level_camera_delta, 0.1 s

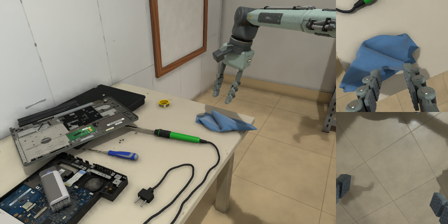R 687 277 830, 0 100 0, -99 0 -17, 116. L 161 355 705, -20 97 9, -72 -21 66, 36. Camera 465, -3 50 86, 100 5 0

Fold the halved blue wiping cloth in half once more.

R500500500 L499509506506474493493
